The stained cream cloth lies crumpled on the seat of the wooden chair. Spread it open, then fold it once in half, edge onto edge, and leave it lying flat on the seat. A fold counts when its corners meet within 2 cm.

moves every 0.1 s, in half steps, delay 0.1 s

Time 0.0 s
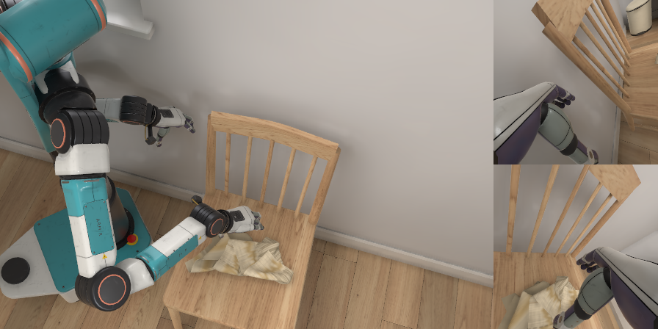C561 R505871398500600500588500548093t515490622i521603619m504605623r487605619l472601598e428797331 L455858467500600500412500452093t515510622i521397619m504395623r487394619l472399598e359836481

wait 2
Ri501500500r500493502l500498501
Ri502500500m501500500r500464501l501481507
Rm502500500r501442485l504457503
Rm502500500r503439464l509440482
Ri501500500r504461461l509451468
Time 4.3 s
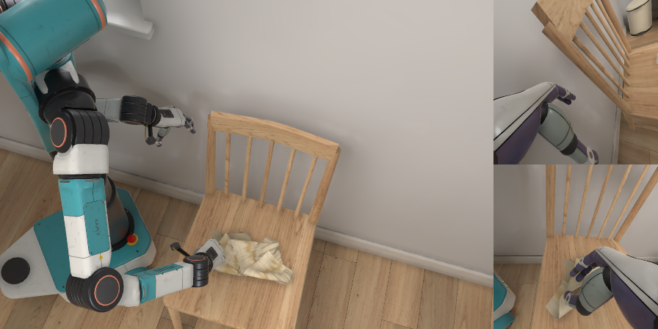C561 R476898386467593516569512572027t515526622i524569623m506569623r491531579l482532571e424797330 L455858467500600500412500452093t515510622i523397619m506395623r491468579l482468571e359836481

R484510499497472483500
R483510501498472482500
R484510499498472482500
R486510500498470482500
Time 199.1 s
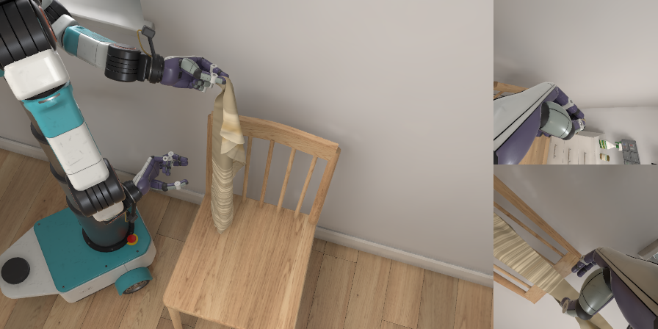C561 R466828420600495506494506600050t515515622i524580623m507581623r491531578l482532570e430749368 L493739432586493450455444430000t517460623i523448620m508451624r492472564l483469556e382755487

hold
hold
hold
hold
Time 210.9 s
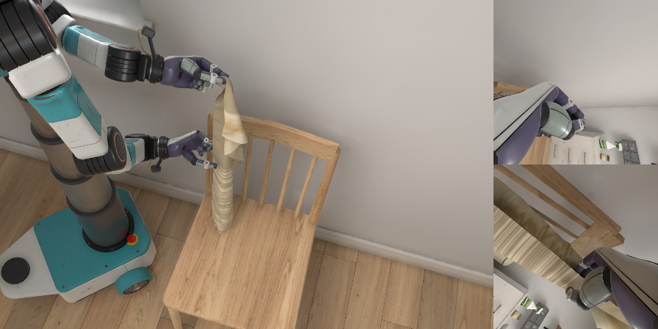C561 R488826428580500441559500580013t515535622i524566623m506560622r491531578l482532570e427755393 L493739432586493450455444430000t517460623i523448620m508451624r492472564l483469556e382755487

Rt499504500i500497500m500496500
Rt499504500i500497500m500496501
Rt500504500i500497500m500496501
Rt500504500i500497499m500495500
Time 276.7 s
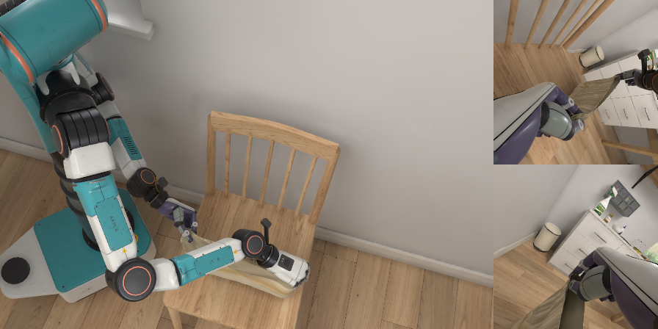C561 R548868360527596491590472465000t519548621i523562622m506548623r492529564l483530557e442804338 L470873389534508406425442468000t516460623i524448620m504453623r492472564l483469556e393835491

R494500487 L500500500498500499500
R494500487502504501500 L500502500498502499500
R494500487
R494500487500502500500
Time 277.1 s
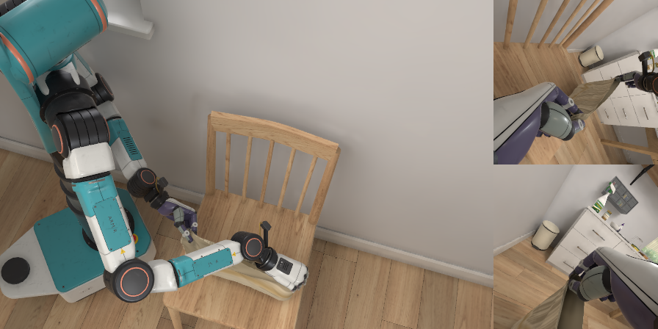C561 R547869357526596491589473463000t519548621i523562622m506548623r492529564l483530557e441804338 L471873389533507406425442469000t516460623i524448620m504453623r492472564l483469556e392835491

R494502487500502500500 L497500501
R497504491500504500500 L499502502
R498508496497504501500 L499508504499500502500
R501512503493502503500 L501512506499500504500
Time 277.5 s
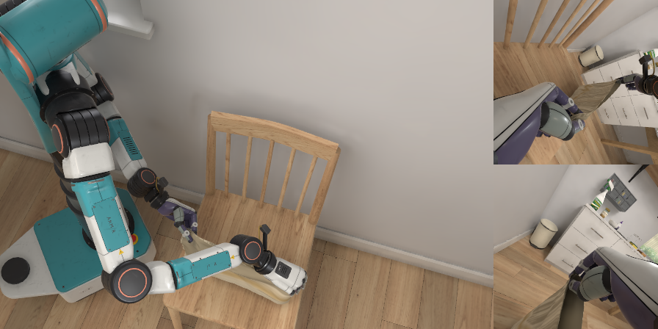C561 R546869354526596490588473461000t519548621i523562622m506548623r492529564l483530557e440804337 L471873389533507406425442470000t516460623i524448620m504453623r492472564l483469556e392835491

R503516509491500503500 L502516511501498506500
R504520515491498503500 L503518514504496508500
R506522521491498503500 L503518517507494507500
R508522527491498503500 L506518521509492504500
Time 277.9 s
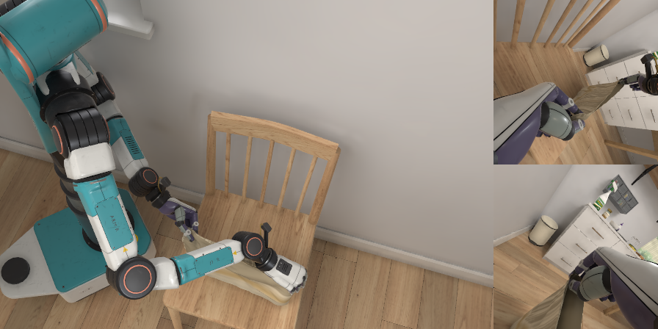C561 R547874356523596484589472463000t519548621i523562622m506548623r492529564l483530557e442807340 L471877392535510407428438467000t516460623i524448620m504453623r492472564l483469556e393835492

R510522531489498505500 L506520523512490503500
R510522531489496505500 L506520523515488503500
R510524531489496505500 L506518523513488502500
R510524531489498505500 L506518523513490502500
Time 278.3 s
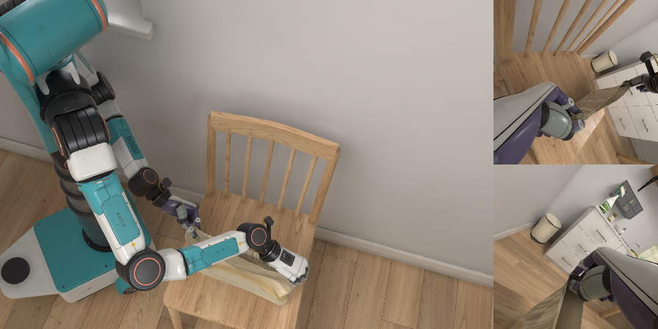C561 R549879363520595477591473467000t519548621i523562622m506548623r492529564l483530557e445812347 L473882397541520411433440456000t516460623i524448620m504453623r492472564l483469556e393835492

R510524531491498503500 L505520525511490502500
R510524531491496503500 L507520526507490500500
R509526533491496503500 L505522525504490498500
R509526533492498502500e522514536 L507522526501492496500
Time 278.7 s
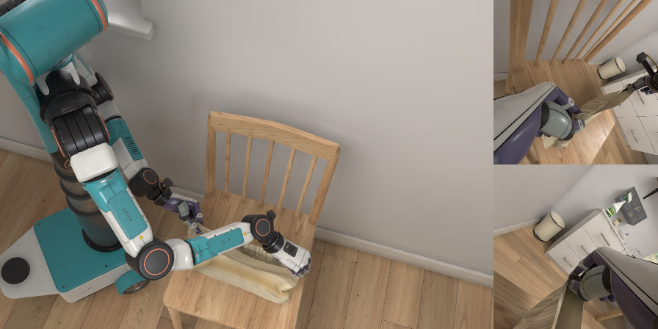C561 R551884370518594470592473471000t519548621i523562622m506548623r492529564l483530557e449816355 L475887403548526416437444447000t516460623i524448620m504453623r492472564l483469556e392835491

R510528531493498503500 L508522527498492492500e487502494
R510528531493496503500 L508522527496490492500e487502491
R509528533493496503500 L507522526494490494500
R509528533493496503500 L507522526493492496500
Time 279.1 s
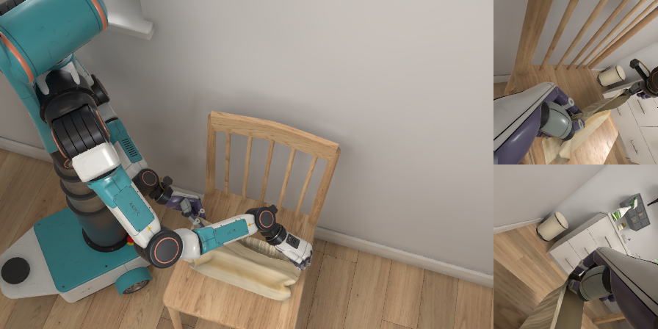C561 R553891377517592465593474475000t519549621i523562622m506548623r492529564l483530557e454819364 L477892408554522419438446444000t516460623i524448620m504453623r492472564l483469556e389836490

R510526531496496502500 L507524526487490501500
R510526528498494503500 L507524526484488506500
R508526527499494502500 L507522526481488511500
R508526527502494501500 L507522526476488515500
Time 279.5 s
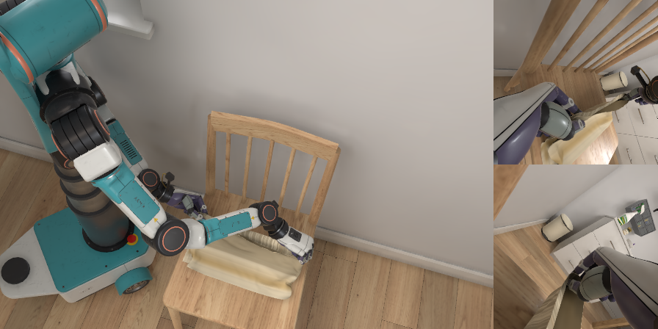C561 R556897383516592463595475479000t519549621i523562622m506548623r492529564l483530557e457822372 L478897414560515422443439445000t516460623i524448620m504453623r492472564l483469556e387836488

R508526527502492501500 L507524526474486517500
R508524524502492501500 L507524526473486518500
R508524524503492502500 L505524525473486518500
R509524526504492501500 L505522525476486518500
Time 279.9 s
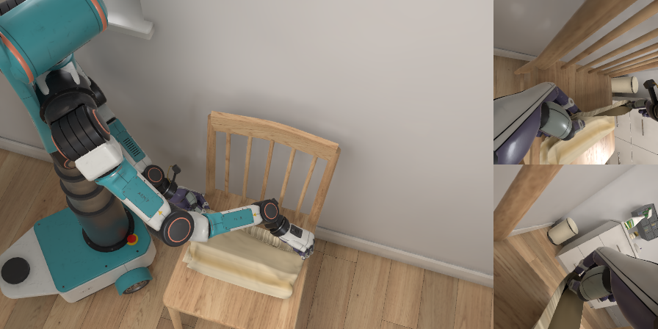C561 R558903389517592465596477484000t519549621i523562622m506548623r492529564l483530557e460823379 L480902420567508426458422454000t516460623i524448620m504453623r492472564l483469556e386837488

R508524524504492501500 L506520523477484516500
R507522522507492500500 L507516522479482517500
R506522521510490499500 L504514519482482517500
R505520518511488498500 L506512521482482517500
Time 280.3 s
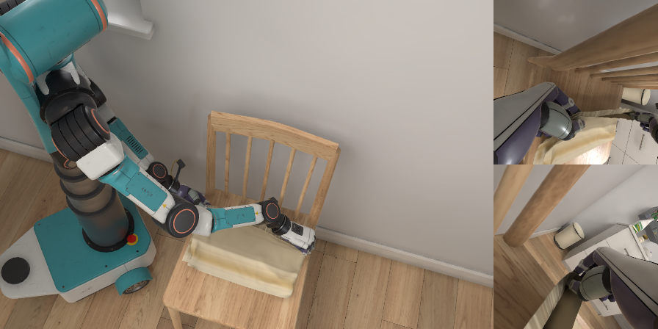C561 R559909394518594471597478490000t519549621i523562622m506548623r492529564l483530557e463823385 L482906425575505434474410464000t516460623i524448620m504452623r492472564l483469556e386837487

R504520519513488499500 L505514518482482517500
R504520519513488499500 L505512518483480515500
R507520519511488498500 L503510517483480515500
R506518516511490498500 L503510517484482516500
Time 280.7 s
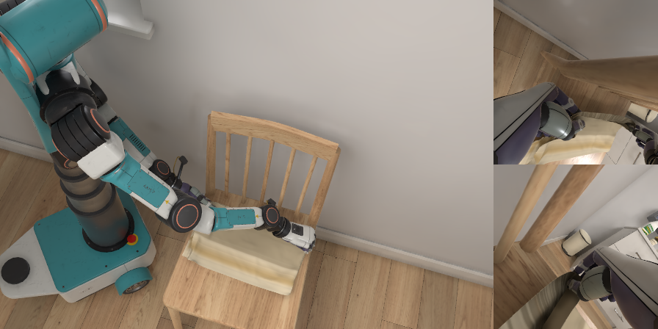C561 R561913399522596481597477497000t519549621i523562622m506548623r492529564l483530557e464822389 L483909430583505445490404475000t516460623i524448620m504453623r492472564l483469556e387836487

R506514513509492497500 L504510515487486513500
R502512511508492498500 L502508511491490511500
R501506506 L501502506494494506500
hold
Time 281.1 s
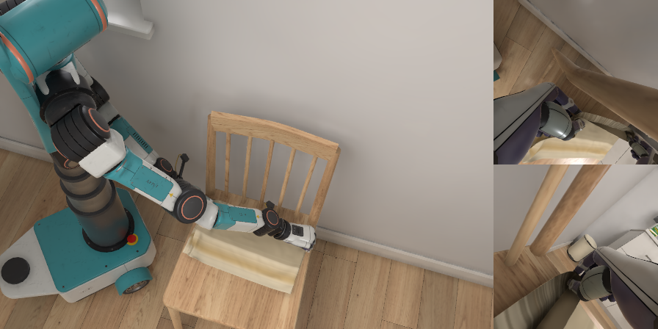C561 R562917402524597489597476501000t519549621i523562622m505548623r492529564l483530557e468821395 L484911433588509452500401483000t516460623i524448620m504453623r492472564l483469556e389836488

hold
hold
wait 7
Rt499512494i499494499m500493496r499500500l500500501 L500498500500498500500t501482492i498506498m501508496r500499500l500500502
Rt497499499i500499500m501504499r499501504l501499504 Lt500494496i499497501m502497499r499499505
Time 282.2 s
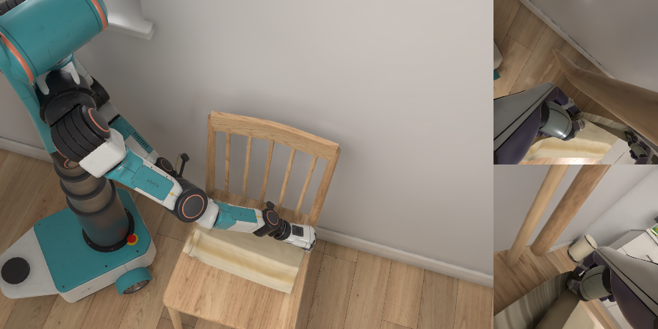C561 R562917402524597489597476501000t519549621i523562622m506548623r492529564l483530557e468821395 L484911433588508453500401484000t516460623i524448620m504452623r492472564l483469556e389836488

Rt496484501i500504500m500515500r499501506l500501508 L498496499497498501500t499508498i500488502m501489499r499497508l500500509
R500498500503500499500t495478501i500505500m500516500r499502512l500502512 L497496501497496501500t498513499i500487502m501481500r499498510l500499512
Rt495476502i501506501m500515501 L497496501t498516501i500487502m500481500r500499506
R500498500502502501500t498488501i501503501m500510500r500502506 L498494499497496501500t499509501i500493500m500489500r500499503
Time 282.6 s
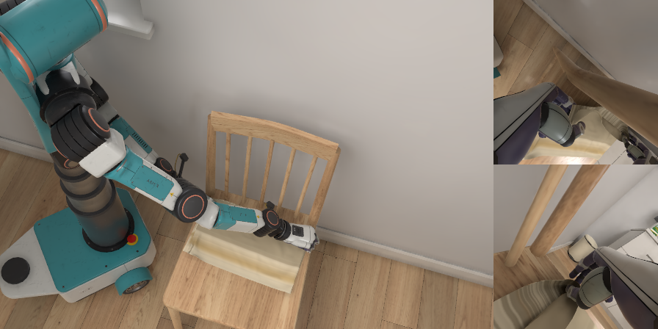C561 R562917402524597490597476501015t516533622i523566623m507562623r491530575l482531566e468821395 L484911433589508455501401485015t515468621i524437623m506438623r491469574l482469566e388836488

R500498500t499496500i500501500m500505500 Lm500497500r500500502
R500496500t500501500l500501502 L496496502497498501500r500500502l500499502
R498492499501500498500 L491496503l500499502
R498488499 L485496504498500499500t500499500
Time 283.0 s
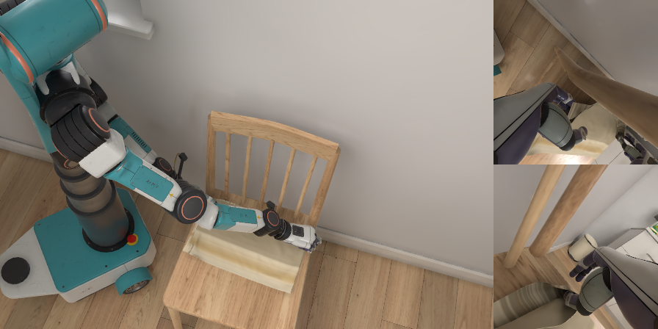C561 R562916402523597490597476500027t515526622i523568623m507568623r491532579l482532570e468821394 L484910434590508456502401487027t515474622i524432623m506432623r491469578l482468569e387836488

R498484499498500499500l500500501 L481498507496500499500
R497480501 L478498507496500499500l500500501
R494480501 L476498508496502499500
R496478499499498502500 L476498508496502499500
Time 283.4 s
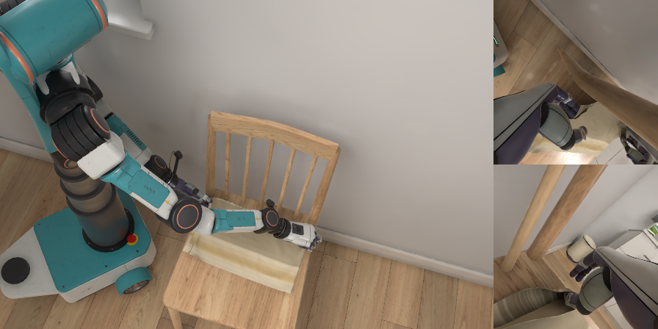C561 R561912402524596490597476500026t515527622i523568623m507568623r491532579l482532570e465822388 L479909435590506456502401489026t515473622i524432623m506432623r491469578l482468570e383837491

R496476499 L474496509496502499500
R494474498 L473494508497500498500
R491470496 L471490507497500498500
R489466495 L471486504496498499500e474500521
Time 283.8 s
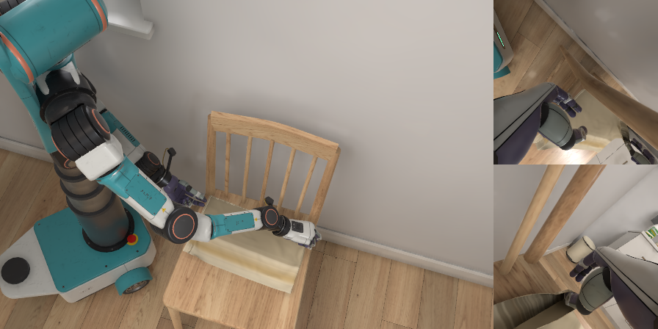C561 R560907402524597490597476501026t515527622i523568623m507568623r491532579l482532570e462822380 L473908437589504455501400492026t515473622i524432623m506432623r491469578l482468570e377838495

R486462493 L471484507496496499500
R481458492 L472482503
R475456488501500503500 L477476502497498498500
R470454484502500504500 L487470501495498497500
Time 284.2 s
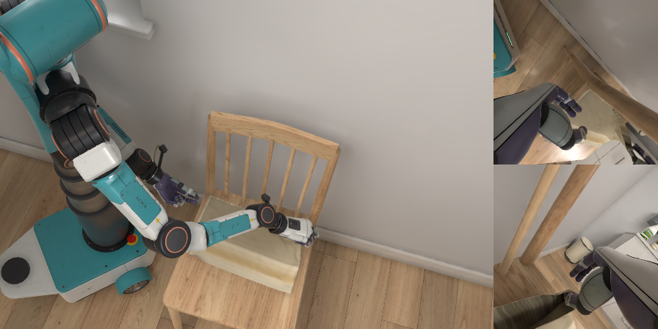C561 R556898400523597490597477501026t515527622i523568623m507568623r491532579l482532570e459820370 L467904438590503457501400495026t515473622i524432623m506432623r491469578l482468570e371838499

R463452483505502503500 L497464498494496494500
R457450481504502505500e482464433 L502460494496496492500
R456450480504500505500 L504458493496498492500
R457454481504500505500 L506460494496498492500
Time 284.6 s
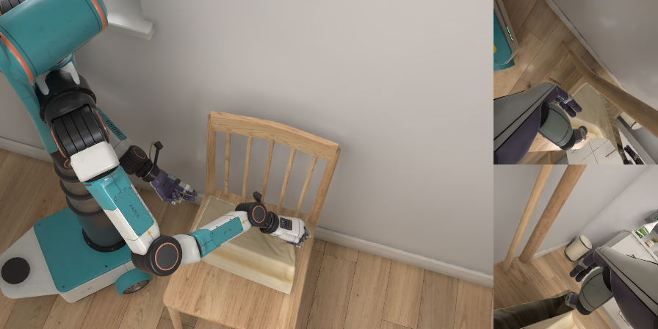C561 R548888396520598492598479500026t515527622i523568623m507568623r491532579l482532570e454814356 L467896437591497459497400499026t515473622i524432623m506432623r491469578l482468570e366837500

R464462486504500505500 L506468494496498495500
R473468489504500505500 L503474495496498495500
R486482493 L503484499
hold
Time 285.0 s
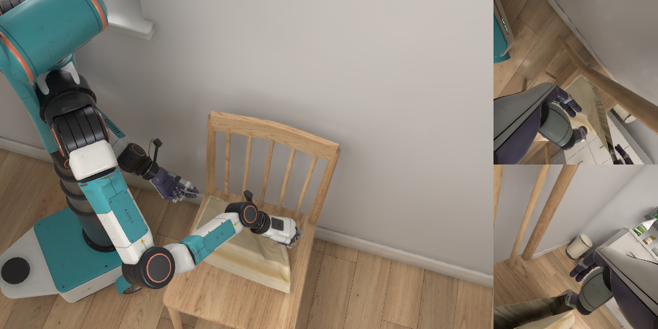C561 R540880394517598494598483499026t515527622i523568623m507568623r491532579l482532570e451806345 L468889436591492460493400502026t515473622i524432623m506432623r491469578l482468570e365837501

hold
hold
hold
hold
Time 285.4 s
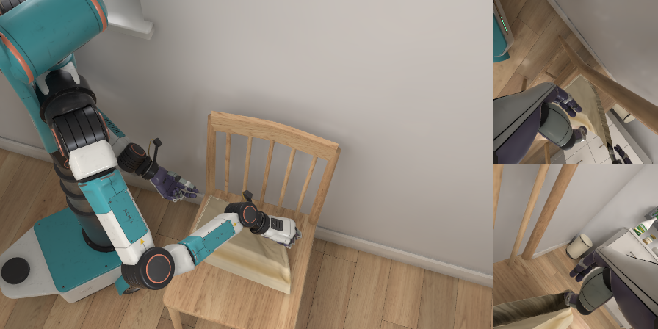C561 R540880393517598495599483499026t515527622i523568623m507568623r491532579l482532570e451805344 L468889436591492460492400502026t515473622i524432623m506432623r491469578l482468570e364837501

hold
hold
hold
hold
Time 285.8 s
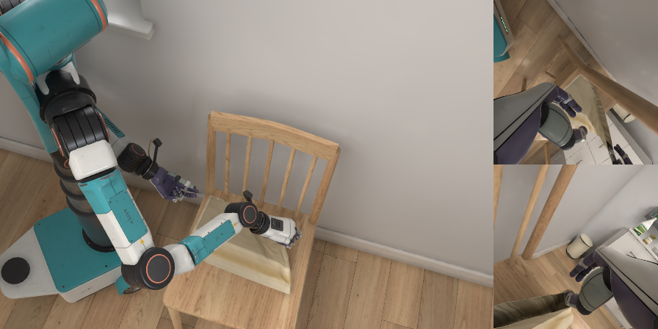C561 R540880393517598495599483499026t515527622i523568623m507568623r491532579l482532570e451805344 L468889436591492460492400502026t515473622i524432623m506432623r491469578l482468570e364837501

hold
hold
R513512506497500498500
R527526513493498496500
R535534519491496496500 L500500500
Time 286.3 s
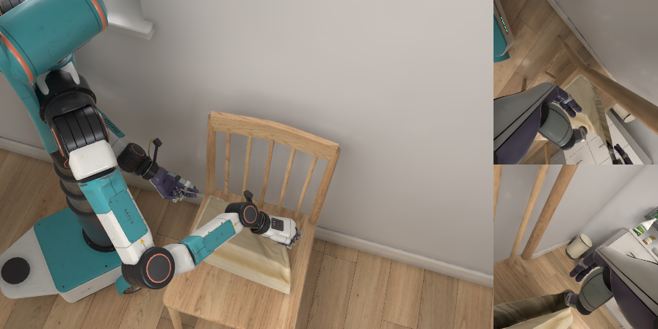C561 R541881394518598494598482499026t515527622i523568623m507568623r491532579l482532570e451807346 L468889436591492460492400502026t515473622i524432623m506432623r491469578l482468570e364837501

R537536520491494496500
R537538520491494496500
R537538520491496496500
R534536518491496496500
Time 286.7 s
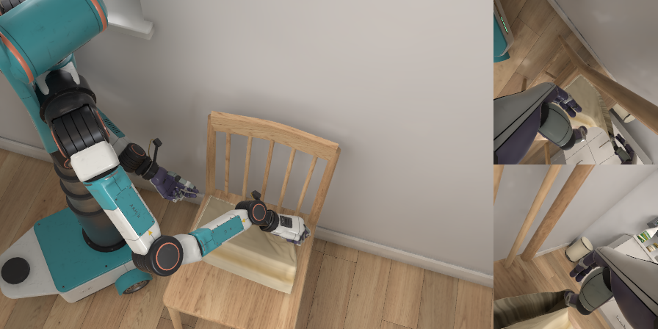C561 R550889398521597487598480504026t515527622i523568623m507568623r491532579l482532570e455814357 L468889436591492460492400502026t515473622i524432623m506432623r491469578l482468570e364837500

R528538516491494496500
R523538513493494496500
R518536512495494497500
R517536511495494497500
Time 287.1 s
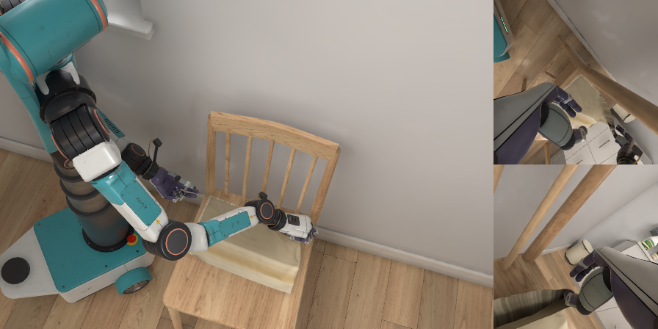C561 R556898401524596482597478510026t515527622i523568623m507568623r491532579l482532570e459819369 L468889436591492460492400502026t515473622i524432623m506432623r491469578l482468570e364837500

R514536512494496498500
R512536511494496498500
R512532508497494498500
R508530506497494501500
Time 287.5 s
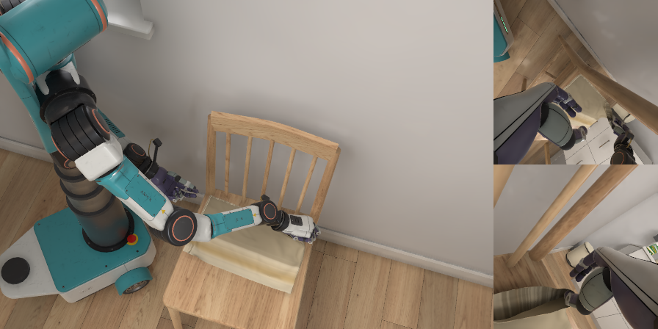C561 R560906404526594479596477514026t515527622i523568623m507568623r491532579l482532570e462821380 L468889436591492460492400502026t515473622i524432623m506432623r491469578l482468570e364837500

R507526504497494501500
R507524504497494501500
R504522505
R502518504500496500500
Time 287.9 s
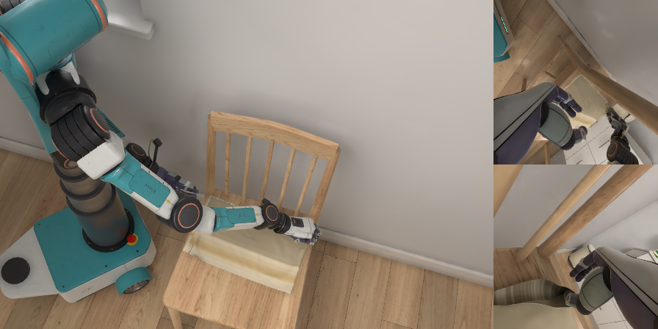C561 R562913405526594478595478520026t515527622i523568623m507568623r491532579l482532570e465822389 L468889436591492460492400502026t515473622i524432623m506432623r491469578l482468570e364837500

R499514502499496502500
R500506500
hold
hold
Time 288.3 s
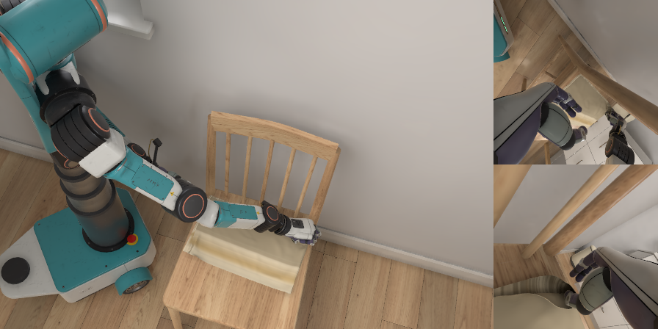C561 R562916405526594478595479522026t515527622i523568623m507568623r491532579l482532570e468821395 L468889436591492460492400502026t515473622i524432623m506432623r491469578l482468570e364837500

hold
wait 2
R499498502500498500500t500497500i500503500m500503500
R498498503t500493500i500506500m500506500
R498498503499496502500t500490500i500509500m500509500
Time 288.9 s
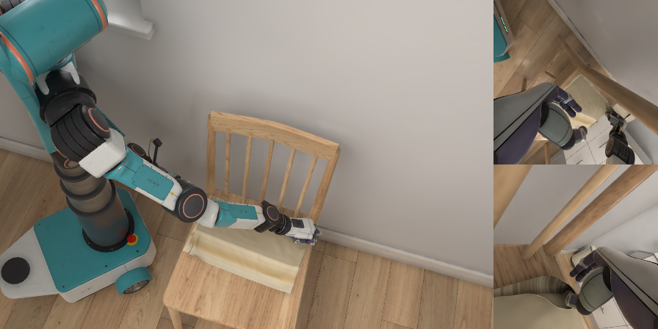C561 R562916406526594479595479523029t515526622i523570623m507570623r491532579l482532570e468821395 L468889436591492460492400502026t515473622i524432623m506432623r491469578l482468570e364837500

R499498504497496501500t500489500i500511500m500511500
R499496504497496501500t500489500i500511500m500511500
R497496505t500489500i500511500m500511500
R496498502500496500500t500488500i500511499m500511500
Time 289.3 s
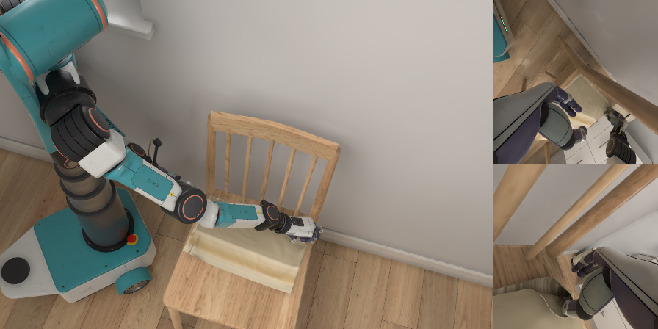C561 R562915407526594478595480526055t515513622i523583623m507583623r491532579l482532570e467821394 L468889436591492460492400502026t515473622i524432623m506432623r491469578l482468570e364837500

R498498503500496500500t500488500i500511499m500511500
R499498504499496502500t500488500i500511498m500512500
R499498504t500491500i500508498
R498496503
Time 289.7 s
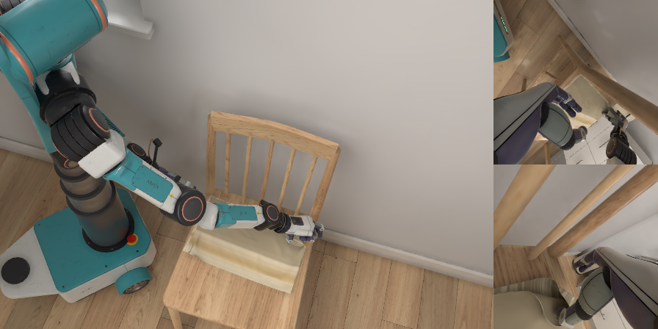C561 R561915408526594478594480528083t515498622i524596621m507597623r491532579l482532570e467821392 L468889436591492460492400502026t515473622i524432623m506432623r491469578l482468570e364837500

R496496502502500501500
R498498503504500501500
R499498504506500502500
R498498503506502502500
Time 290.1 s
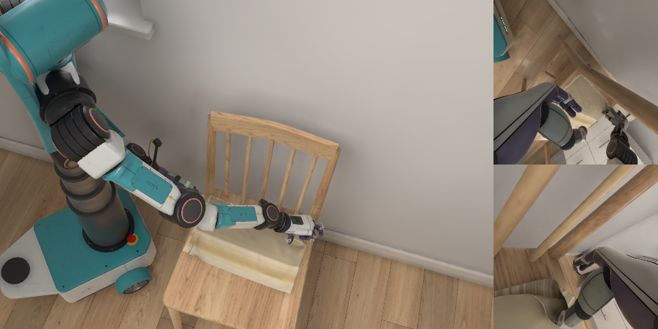C561 R561915408526595480594480528089t515495622i524599621m507599623r491532579l482532570e467821391 L468889436591492460492400502026t515473622i524432623m506432623r491469578l482468570e364837500

R498496503504502501500
R498496503504502501500
R498496503504502501500
R496498502506502502500
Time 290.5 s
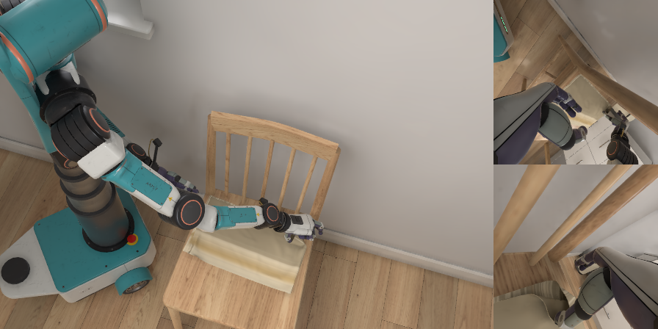C561 R560914409525595483595480526090t515495622i524599621m507599623r491532579l482532570e466821389 L468889436591492460492400502026t515473622i524432623m506432623r491469578l482468570e364837500

R496498502506500502500
R498498503504500501500
R499498502503500499500
R499498502
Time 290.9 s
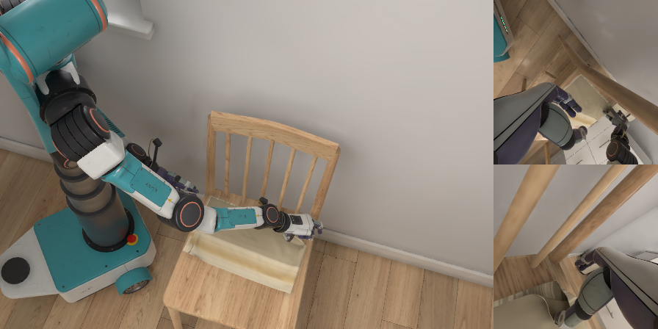C561 R560914410524596487595480524090t515495622i524599621m507599623r491532579l482532570e466821388 L468889436591492460492400502026t515473622i524432623m506432623r491469578l482468570e364837500

hold
hold
R502488501
R499476502
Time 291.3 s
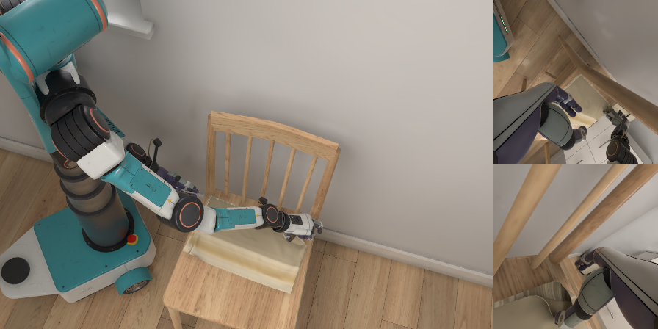C561 R560914410524596487595480524090t515495622i524599621m507599623r491532579l482532570e466821388 L468889436591492460492400502026t515473622i524432623m506432623r491469578l482468570e364837500

R498470503503500499500e500490457
R496470499
R492466494
R487462491
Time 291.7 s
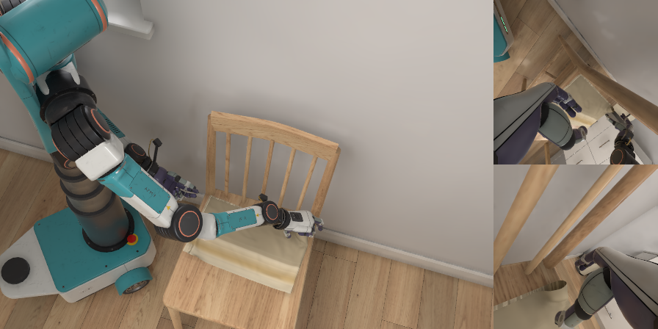C561 R559907410524596488595479524090t515495622i524599621m507599623r491532579l482532570e465819379 L468889436591492460492400502026t515473622i524432623m506432623r491469578l482468570e364837501

R481460485
R479460481
R477458480
R477460480
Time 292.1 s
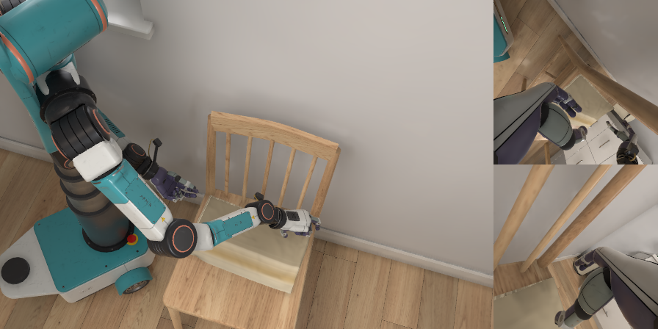C561 R555898407524596488595479524090t515495622i524599621m507599623r491532579l482532570e463816367 L468889436591492460492400502026t515473622i524432623m506432623r491469578l482468570e364837501

R481464482
R486472486
R491484492
hold
